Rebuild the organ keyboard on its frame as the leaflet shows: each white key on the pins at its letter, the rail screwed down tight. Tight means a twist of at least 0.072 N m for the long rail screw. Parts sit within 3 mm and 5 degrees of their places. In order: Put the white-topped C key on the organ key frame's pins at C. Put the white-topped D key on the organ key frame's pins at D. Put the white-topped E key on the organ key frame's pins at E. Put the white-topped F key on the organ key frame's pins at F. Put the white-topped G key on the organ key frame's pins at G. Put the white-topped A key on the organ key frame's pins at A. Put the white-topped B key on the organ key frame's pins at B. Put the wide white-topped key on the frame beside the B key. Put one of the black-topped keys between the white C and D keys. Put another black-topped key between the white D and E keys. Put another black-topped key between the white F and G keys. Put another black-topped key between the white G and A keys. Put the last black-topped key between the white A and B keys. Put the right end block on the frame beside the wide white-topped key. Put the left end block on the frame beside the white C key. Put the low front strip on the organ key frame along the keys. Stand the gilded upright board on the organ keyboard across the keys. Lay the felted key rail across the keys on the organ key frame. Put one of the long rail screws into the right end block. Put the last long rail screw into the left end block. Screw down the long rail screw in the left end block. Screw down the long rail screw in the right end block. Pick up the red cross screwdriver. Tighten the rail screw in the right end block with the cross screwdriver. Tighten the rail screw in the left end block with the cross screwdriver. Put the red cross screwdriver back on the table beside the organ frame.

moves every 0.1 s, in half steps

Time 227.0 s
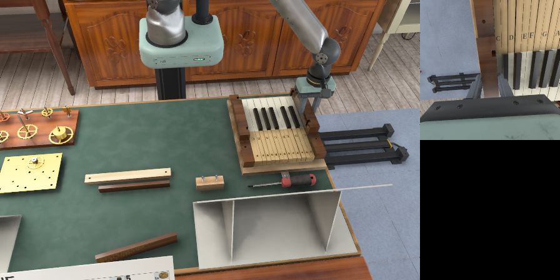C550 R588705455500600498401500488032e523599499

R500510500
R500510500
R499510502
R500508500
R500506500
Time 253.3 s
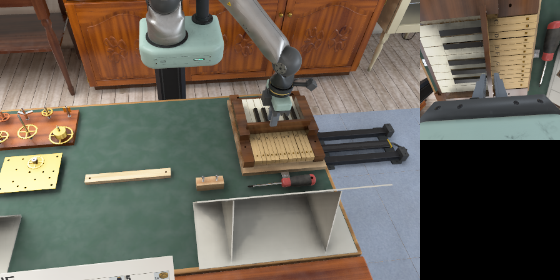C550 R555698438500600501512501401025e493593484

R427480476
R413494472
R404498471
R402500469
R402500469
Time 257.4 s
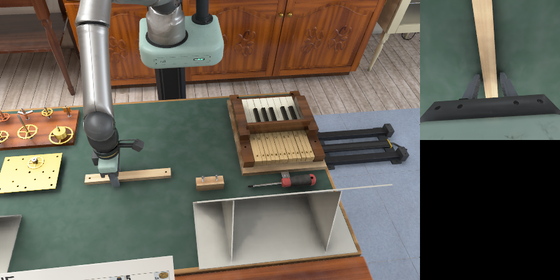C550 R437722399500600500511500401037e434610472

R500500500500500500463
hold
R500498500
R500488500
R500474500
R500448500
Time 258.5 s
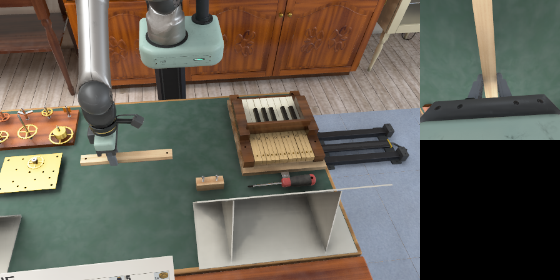C550 R442698400500600500511500401027e437597480

R588482517
R599496519
R603500520
R602500521
R602498521
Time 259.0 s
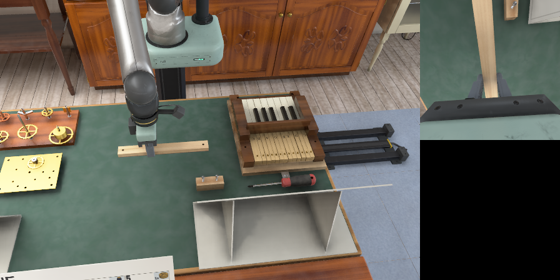C550 R468696406500600500511500401027e449591481

R603500520
R603500520
R602500521
R602500521
R603500520
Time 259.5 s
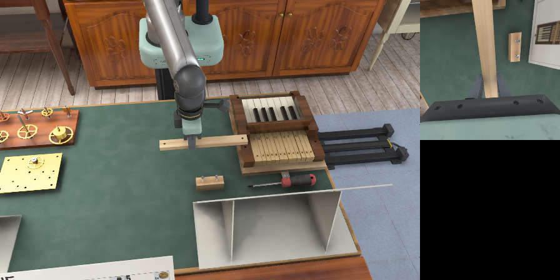C550 R497696412500600500511500401027e462590481

R603500520
R602500521
R602498521
R603498520
R603500520
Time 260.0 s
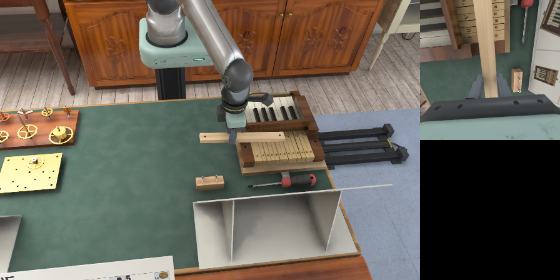C550 R525695418500600500511500401027e477592480

R602500521
R600504520
R596510520
R575530515
R549548509
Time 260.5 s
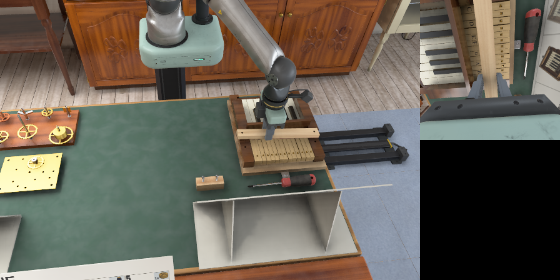C550 R551699424500600500511500401027e493599478

R524548504
R509534501
R502516501
hold
R500500500
hold
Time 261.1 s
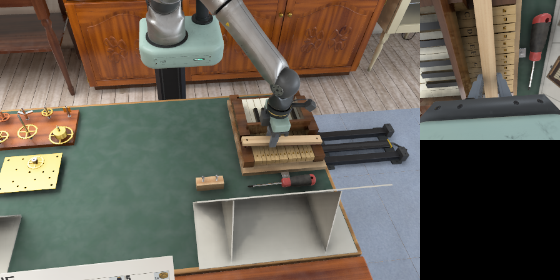C550 R555707424500600500511500401027e496603476

hold
hold
R500500500501500498500
R500500500501500496500
R498498499500500493500
R499498502500498493500
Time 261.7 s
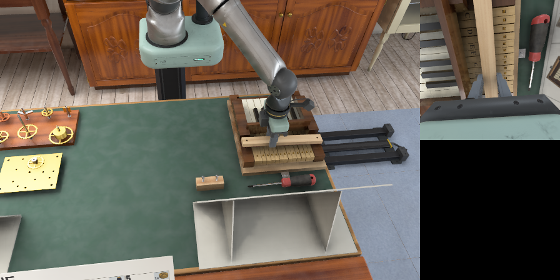C550 R555707424504600501511500401027e494602476

R499500502502498494500
R500500500502500494500
R500500500
R500504500499500497500
R500508500
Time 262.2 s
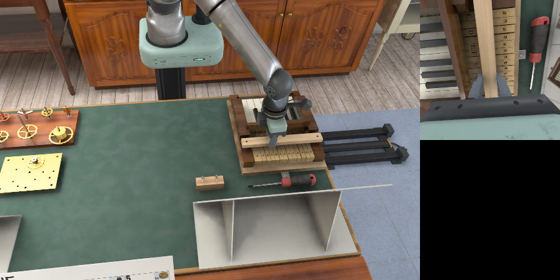C550 R555707424508600501512500401027e492602475

R500512500
R500512500
R500510500
R499510502
R499508502
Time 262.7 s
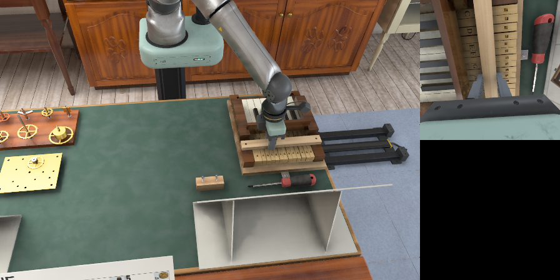C550 R554710425508600501512500401027e492603474

R500504500
hold
hold
R500502500500500500515
R500502500500500500507
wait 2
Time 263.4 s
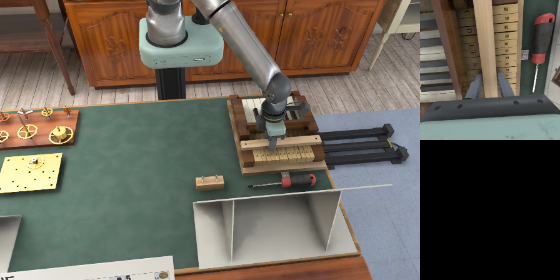C550 R554711425508600501512500401034e492604474

R500496500
R501486498
R499468497
R497444498
R487434494500500500488e477474513
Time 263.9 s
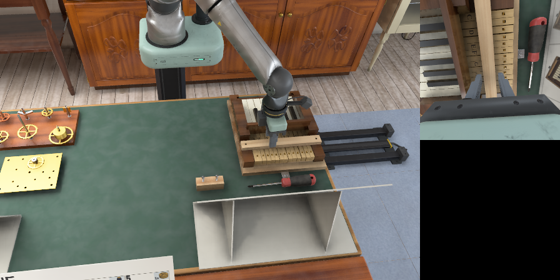C550 R554703424508600501512500401034e491600476

R465448481502500501500
R443470466501500503500
R425488454499500504500
R414498448499500504500
R409504445
